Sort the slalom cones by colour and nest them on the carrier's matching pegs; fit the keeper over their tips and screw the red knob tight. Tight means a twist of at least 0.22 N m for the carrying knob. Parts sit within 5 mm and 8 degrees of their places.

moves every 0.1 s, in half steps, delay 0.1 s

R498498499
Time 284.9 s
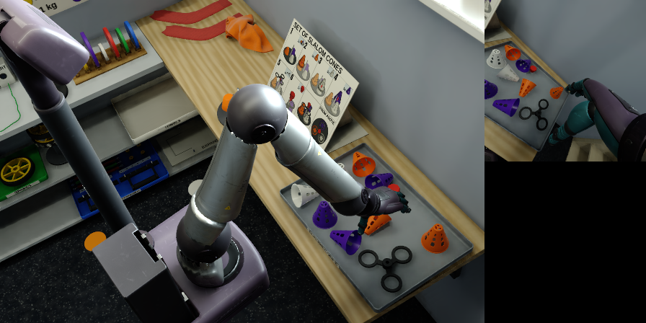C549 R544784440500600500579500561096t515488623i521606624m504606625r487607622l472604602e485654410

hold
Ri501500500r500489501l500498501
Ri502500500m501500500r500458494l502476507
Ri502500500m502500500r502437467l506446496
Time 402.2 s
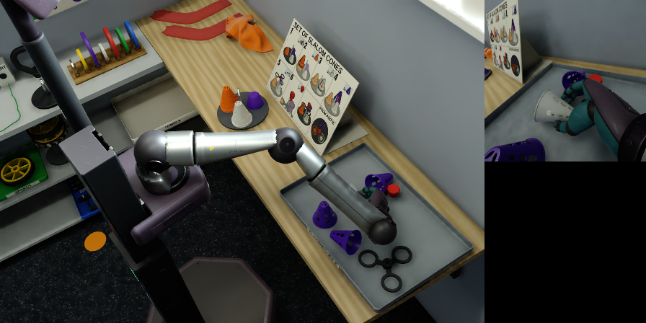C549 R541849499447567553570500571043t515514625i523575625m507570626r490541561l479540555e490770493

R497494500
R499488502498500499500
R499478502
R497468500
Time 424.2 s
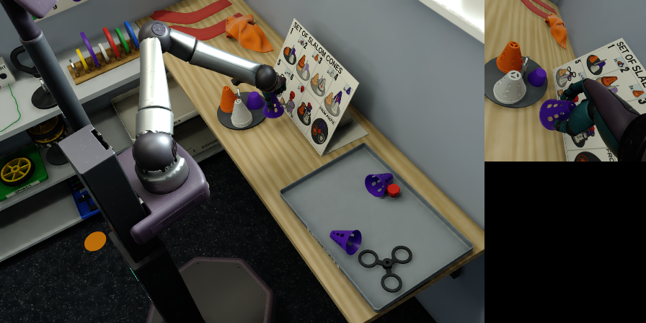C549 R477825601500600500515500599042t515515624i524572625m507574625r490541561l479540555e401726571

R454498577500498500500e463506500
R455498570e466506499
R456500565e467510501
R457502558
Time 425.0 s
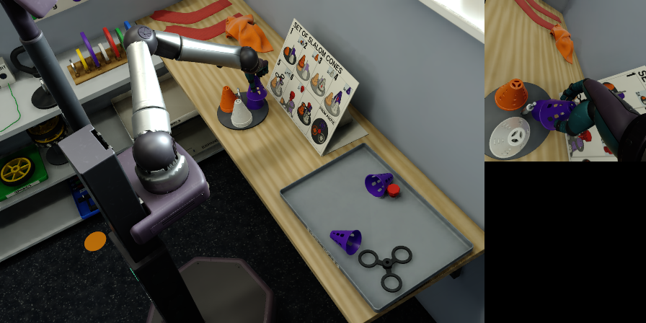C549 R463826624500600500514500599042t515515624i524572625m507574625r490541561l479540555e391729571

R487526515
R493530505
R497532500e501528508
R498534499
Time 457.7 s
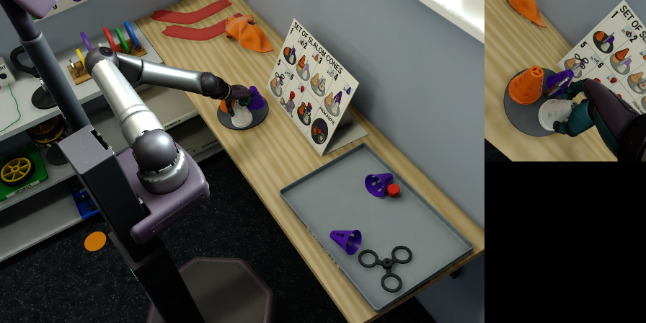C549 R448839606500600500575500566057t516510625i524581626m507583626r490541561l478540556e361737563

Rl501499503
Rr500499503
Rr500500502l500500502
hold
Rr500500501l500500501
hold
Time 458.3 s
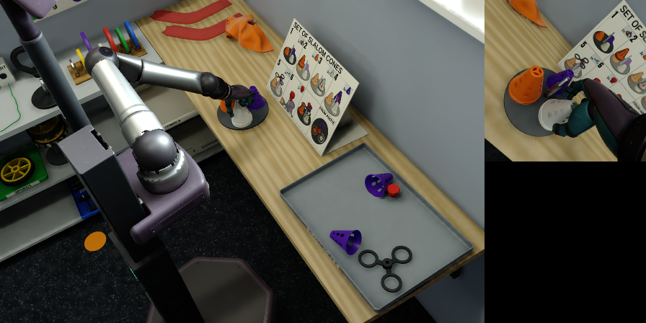C549 R448839606500600500575500566062t515508625i524585625m507585626r490540566l479539560e361737563

hold
R500494497t500498500i500503500m500503500
R500488497
R500480497t500498500
R501470496
R501460496e502460489
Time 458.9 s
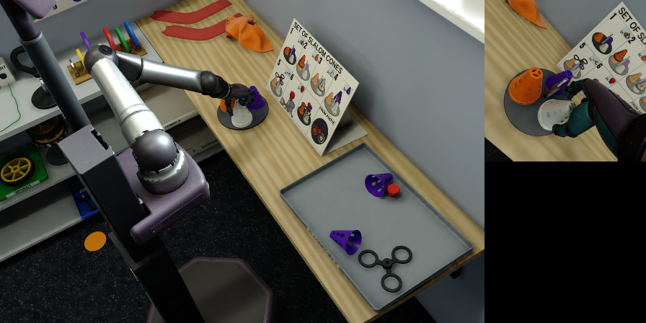C549 R448837606500600500575500566067t515506625i524588625m507588625r490540566l479539560e362734562

R504450495
R504446493
R508444485500500497500
R514450472498500496500e503458481
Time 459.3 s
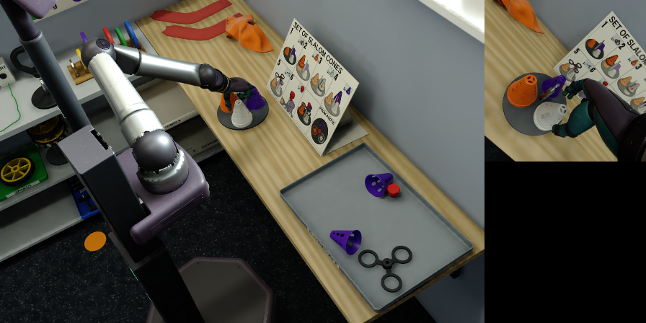C549 R449828605500600500575500566067t515506625i524588625m507588625r490540566l479539560e363725559

R522456460497500495500e498472485
R532466443494500492500e494488489
R538476430492498491500e488502495
R543486415492498488500e483522501
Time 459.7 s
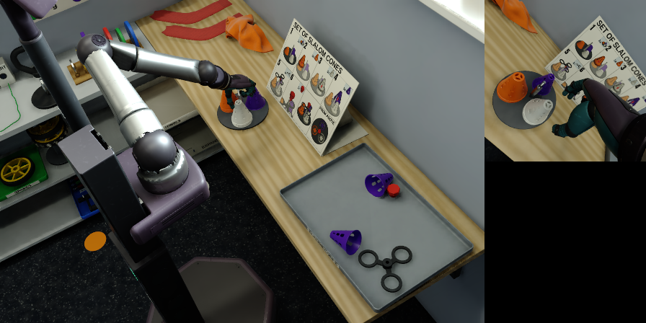C549 R454822597505600497575498566067t515506625i524588625m507588625r490540566l479539560e362722557

R546494408491498486500e482540508
R550496403489498485500e482552514
R554498399489498485500e490560520
R556498397489498485500e497568524
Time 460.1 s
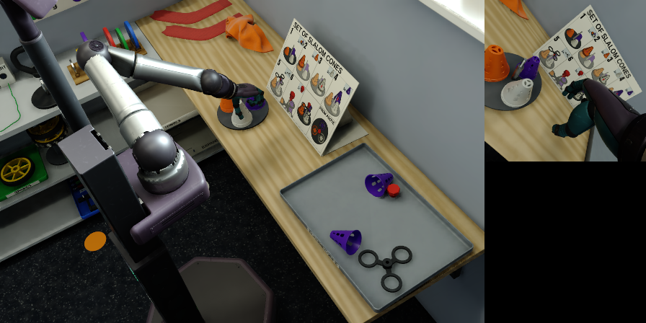C549 R462821580513599491574496567067t515506625i524588625m507588625r490540566l479539560e359730559

R557500396489498485500e505574528
R554500396489498485500e512578529
R553500397490498484500e522578530
R551500396490498484500e530582529
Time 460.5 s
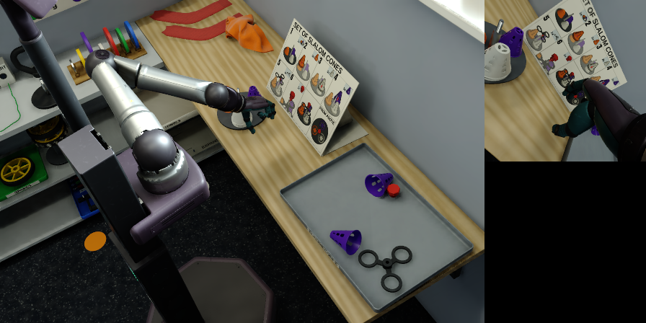C549 R472821562522596485573494568067t515506625i524588625m507588625r490540566l479539560e361743564

R550500398491498486500e539588531
R550498398491498486500
R553496400491498486500
R555498402490496484500e573582529
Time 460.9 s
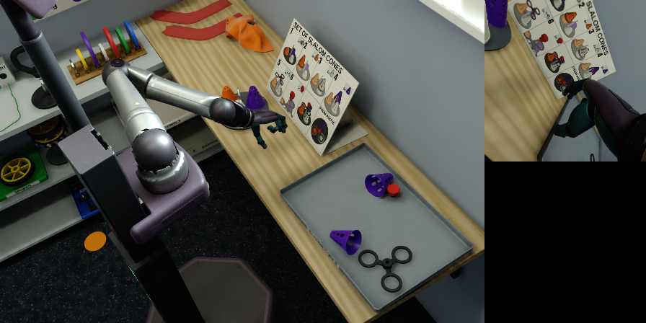C549 R481820545531593480571492570067t515506625i524588625m507588625r490540566l479539560e370757570

R556500400489496485500e587588526
R556502400489496485500e595592519
R556502397489498485500e604590512
R554502396489498485500e618564508
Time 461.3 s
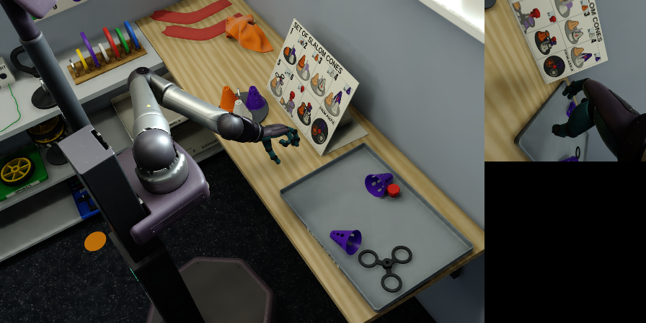C549 R491820527539588474569490572067t515506625i524588625m507588625r490540566l479539560e386773574

R553502395490496484500e629544507
R553500395492496485500e637542498
R553498397492496485500e632558483
R553500397491496486500e636546476
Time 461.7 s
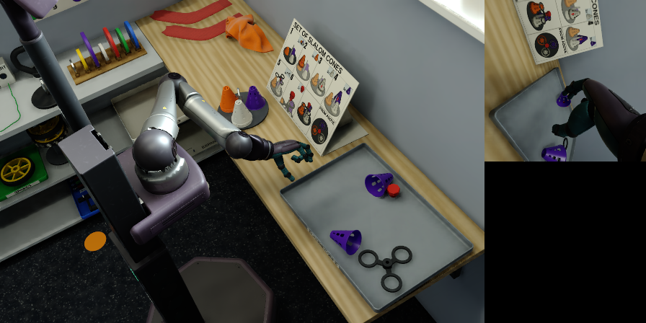C549 R500820509548583470566489574067t515506625i524588625m507588625r490540566l479539560e409782573

R552500399489496485500e635530467
R553502397489496485500
R553502397489496485500
R550506403491496486500
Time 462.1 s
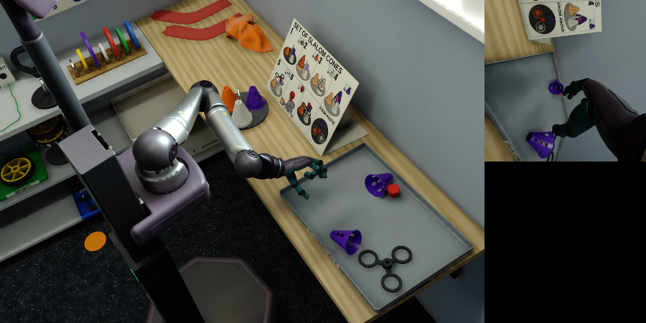C549 R510820492555576466563488577067t515506625i524588625m507588625r490540566l479539560e432788566

R545510412492498488500e603512447
R538518424494498489500e586506450
R533526436495498490500e567510455
R527534452495498493500e541522462
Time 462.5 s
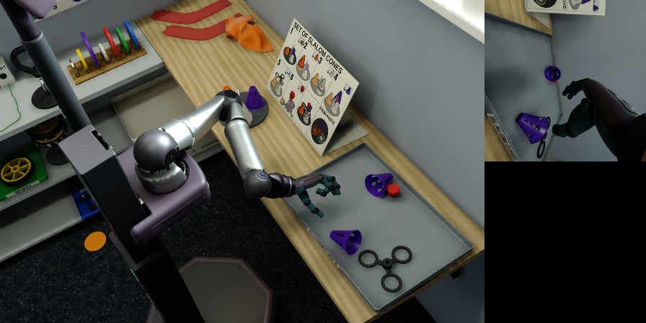C549 R517823478561571464561487578067t515506625i524588625m507588625r490540566l479539560e448791557

R520542465e532510472
R513546477e530490484
R509544484e523488489
R505540491
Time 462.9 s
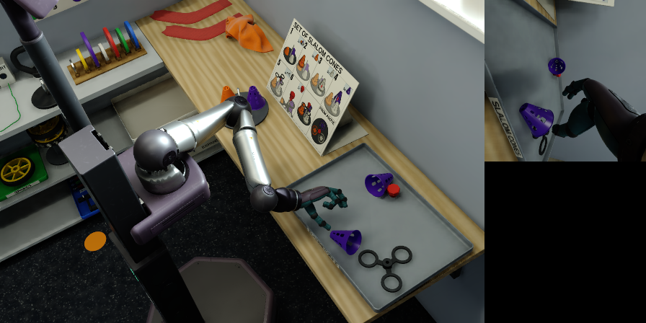C549 R520830473562569463561487579067t515506625i524588625m507588625r490540566l479539560e454791553

R504532493
R502524494
R501514496
R500508497
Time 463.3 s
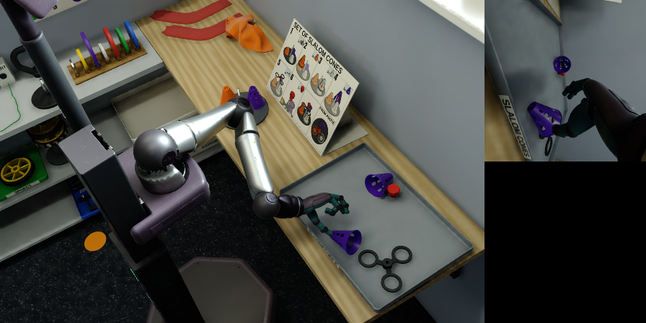C549 R521835472562569463561488579067t515506625i524588625m507588625r490540566l479539560e454792552

hold
hold
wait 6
R500502500
R500506497
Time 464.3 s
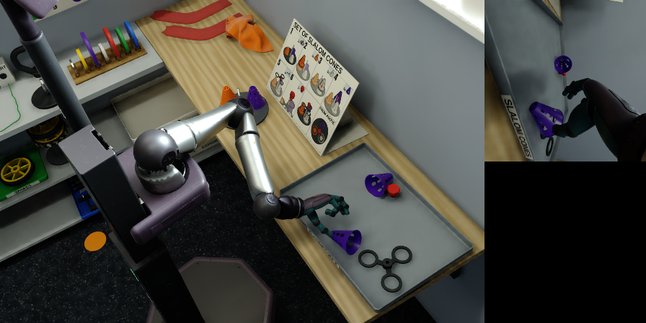C549 R521836472562569463561488578067t515506625i524588625m507588625r490540566l479539560e454792552

R501514496
R501522493
R502530491e512498492
R504534490e522486490
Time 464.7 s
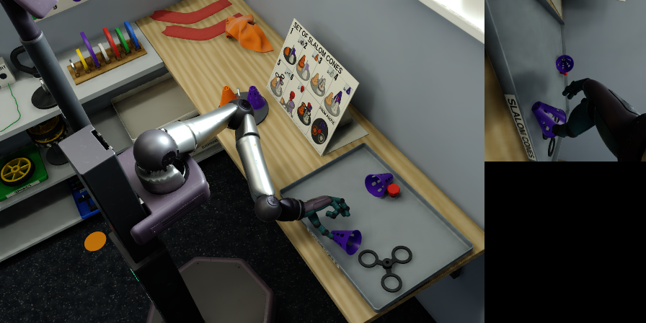C549 R522839471562569463561488579067t515506625i524588625m507588625r490540566l479539560e455793551

R506536490501502498500e523486489
R506538490
R504536490
R499530492
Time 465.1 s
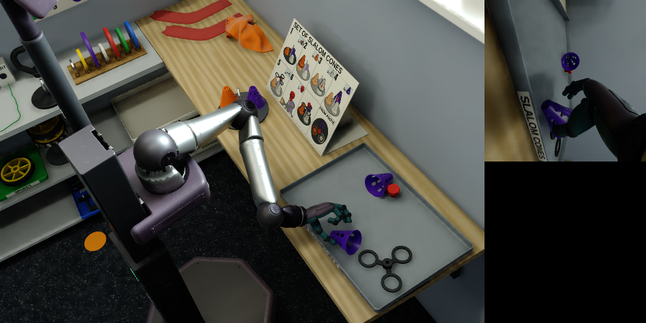C549 R523846469562569463561487578067t515506625i524588625m507588625r490540566l479539560e458792548

R500522494
R501514496
R500508497
hold
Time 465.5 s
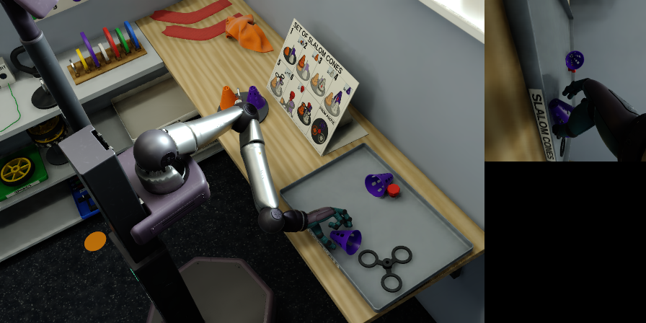C549 R523849469562569463561487578067t515506625i524588625m507588625r490540566l479539560e458793547

hold
Rt500504500i500495500m500495500
hold
Ri500495500m500495500
Rt500503500i500495500m500495500
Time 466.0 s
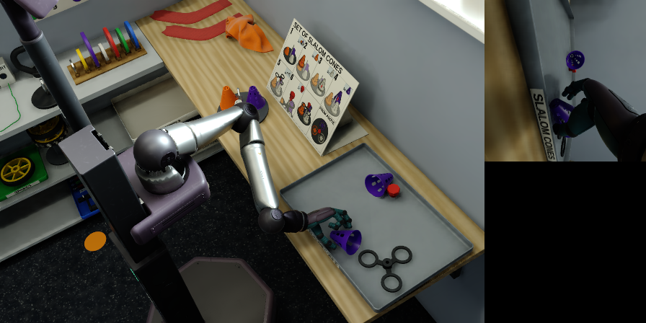C549 R523849469562569463561487578060t515509625i524584625m507584626r490540566l479539560e458793547

Rt500504500i500495500m500495500
Ri500495500m500495500
Rt500504500i500495500m500495500
Rt500504500i500495500m500494500
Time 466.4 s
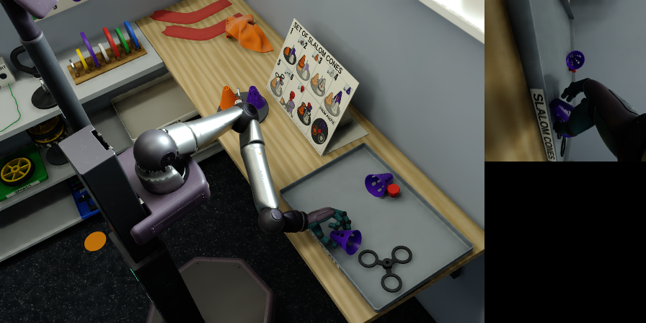C549 R523849469562569463561487578050t515513625i524578626m507578626r490540566l479539560e458793547

Rt500504500i500495500m500495500
Rt500505500i500495500m500494500
Rt500499500i500495500m500500499
Ri500494500
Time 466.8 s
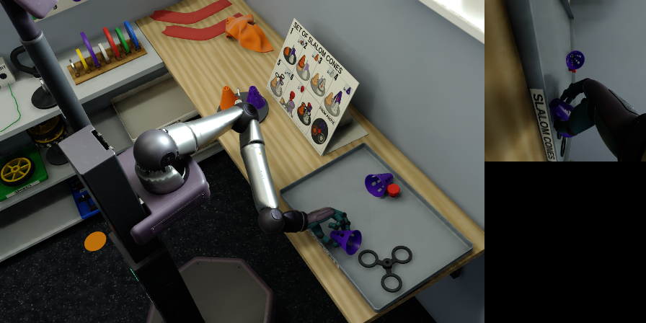C549 R523849469562569463561487578043t515515625i524572626m507574626r490540566l479539560e458793547

Ri500494500
Ri500494500
Rt500506499i499499499m500499500
Rt500508499m500498500r500500497l500501498
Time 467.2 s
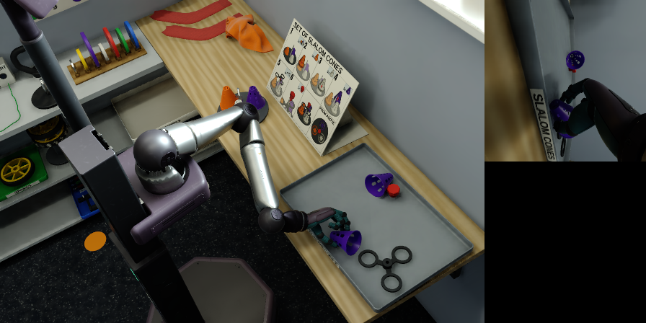C549 R523849469562569463561487578043t515512625i524566626m507575625r490540566l479539560e458793547

Ri499499499l501500497
Ri500496500m500498500r500500497
Rt501504500r500501498l500500498
Ri500496499r500501498l500501498
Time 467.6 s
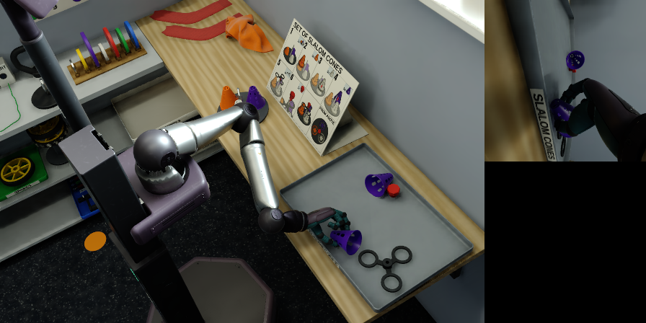C549 R523849469562569463561487578041t515515624i524568626m507574625r490540563l479539557e458793547

hold
hold
Re516478500
Re543440493
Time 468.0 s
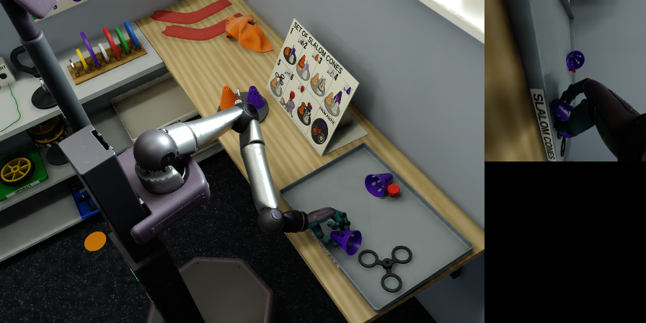C549 R523849469562569463561487578041t515515624i524568625m507573625r490541561l479540555e459793547

Re569404478
R500500497500500500500e580386464
Re579378452
Re573382441
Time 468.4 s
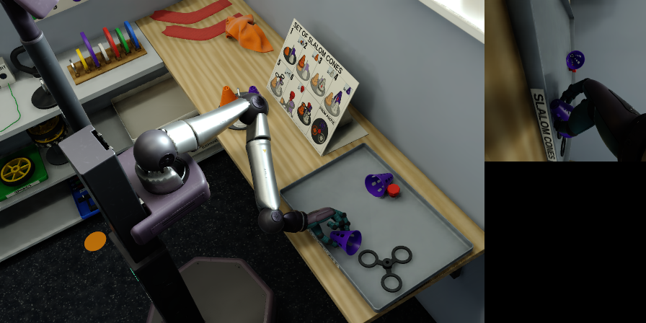C549 R523849469562569462561487578041t515515624i524568625m507573625r490541561l479540555e471775542

Re568382429
Re557388420
R498498499
Re546392396
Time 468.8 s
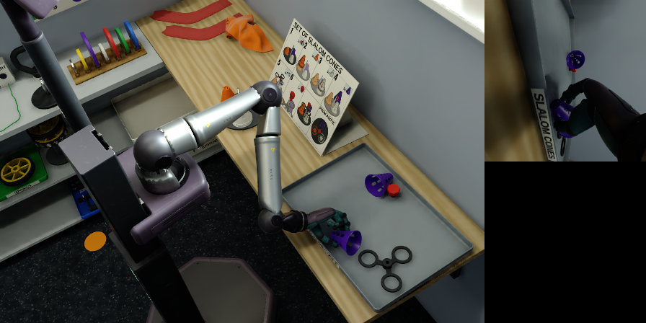C549 R523849469562569462561487578041t515515624i524567625m507573625r490541561l479540555e480761533

Re556368357
Rt500505500m500497500r500500499e549366341
Re524410369
Re513428376
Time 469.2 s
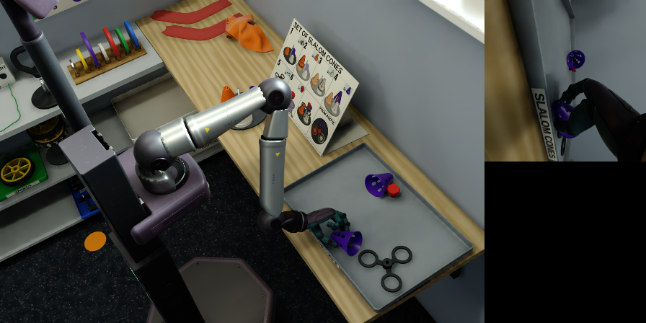C549 R523849468562569462562487578039t515516625i524567625m507573625r490541561l479540555e487741509

Re505436374
Re497446370
Re490454372
Re483464371
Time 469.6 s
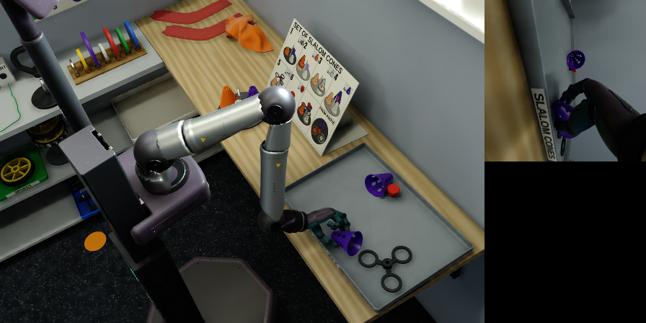C549 R523849469562569462562487578039t515516625i524567625m507573626r490541561l479540555e487731487

Re476472370
R500498500e472480380
hold
hold
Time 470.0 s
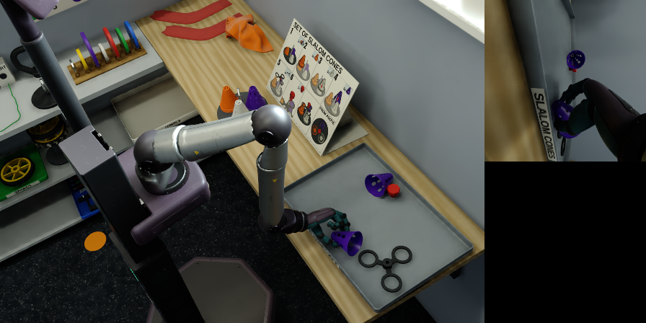C549 R523849469562569462562487578039t515516625i524567625m507573626r490541561l479540555e483727468

Re496498486
hold
hold
hold
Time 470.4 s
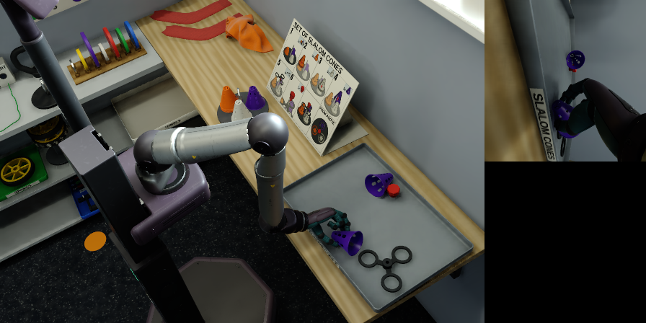C549 R523849469562569463561487578039t515516625i524567625m507573626r490541561l479540555e482727466

R499494502
R499490502501502498500
R500480503
R499472504502500501500
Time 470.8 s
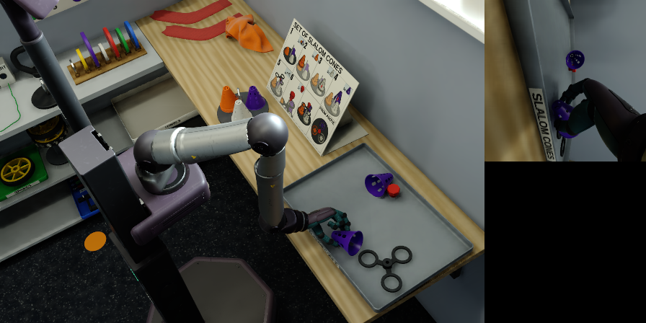C549 R523848469562569463562487578039t515516625i524567625m507573626r490541561l479540555e482726466

R499458507
R499448510503498503500
R498442514505498504500
R497438521506498505500
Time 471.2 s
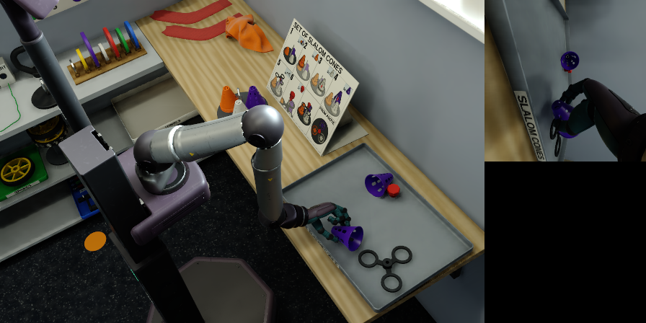C549 R524841470561570464561487578039t515516625i524567625m507573626r490541561l479540555e479717468

R491440532508498509500
R486444543511498512500
R478454558515498516500
R472460571517498520500
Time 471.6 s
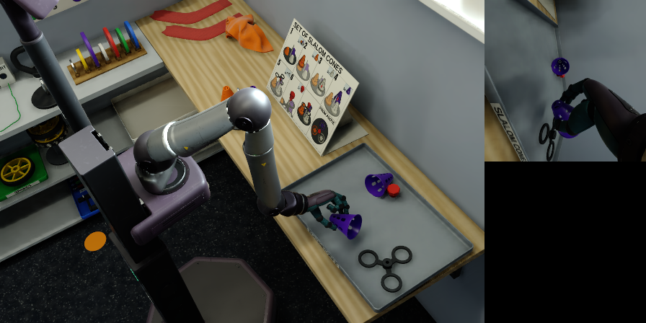C549 R522832476558575468561486578039t515516625i524567625m507573626r490541561l479540555e472706472

R464466586521498524500
R461470596522498527500e459450520
R457474601523496528500
R454476601522496530500
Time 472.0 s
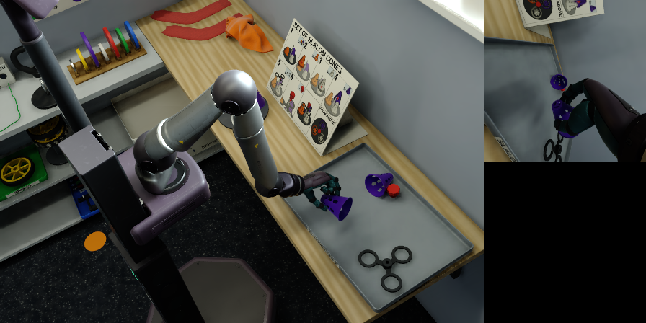C549 R516827492546586479563485577039t515516625i524567625m507573626r490541561l479540555e465697476

R454476598522496530500
R454474598522496530500
R455474599522496530500
R454472601522496530500
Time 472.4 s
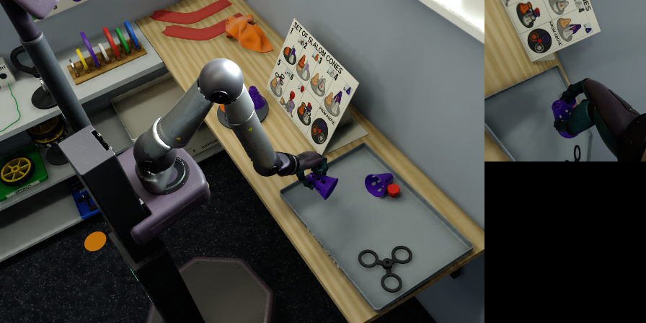C549 R508823510531595492563486576039t515516625i524567625m507573626r490541561l479540555e459691478

R457474601522496530500
R460476598522496530500
R461478596522496530500
R461480596522496530500
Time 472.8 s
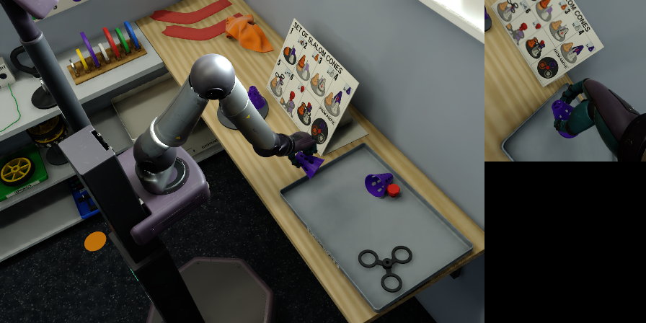C549 R500819528513599505564488576039t515516625i524567625m507573626r490541561l479540555e457689476

R458482596520494531500
R458482599520494531500
R460484600520494531500
R461486602520494531500
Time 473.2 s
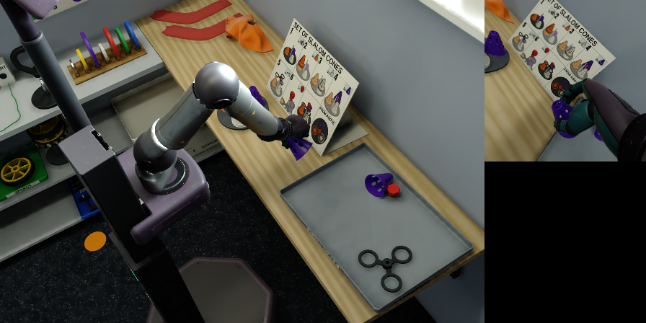C549 R493816546494598517563491577039t515516625i524567625m507573626r490541561l479540555e462694471

R463490603520494531500
R466492603520494531500
R466496606520492531500
R466500606519492533500
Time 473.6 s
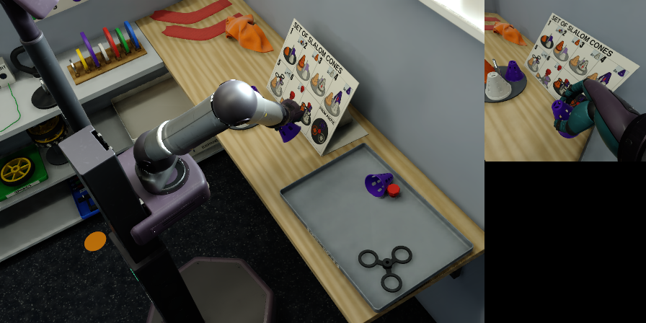C549 R486814564475593528562493578039t515516625i524567625m507573626r490541561l479540555e472707467

R464504604519492533500
R464506604519492533500
R464506604519492533500
R464504604519492533500
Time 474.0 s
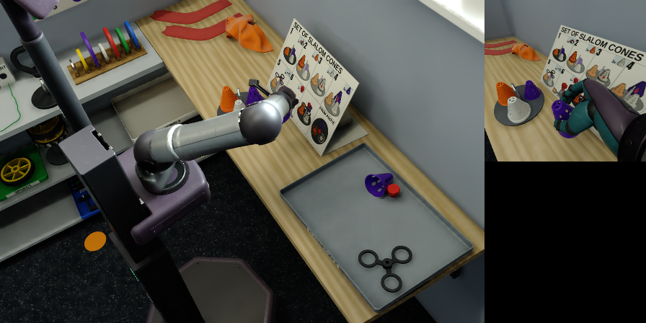C549 R480815583456583536559496581039t515516625i524567625m507573626r490541561l479540555e483727469

R466504603519492533500
R466502603519492533500
R465502600518492531500
R465504597516492530500
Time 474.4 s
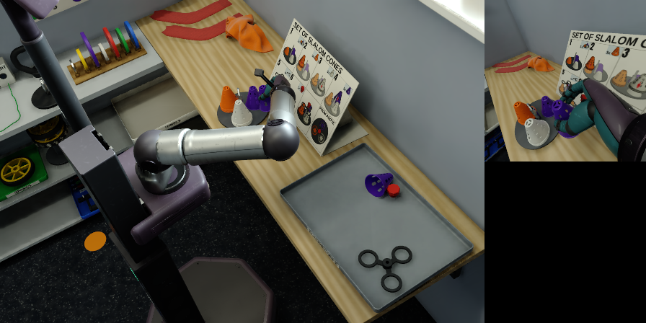C549 R474815602439568541555499583039t515516625i524567625m507573626r490541561l479540555e490750477

R465508589516494527500
R467512580514494523500
R468516567511496518500
R471516554508498515500
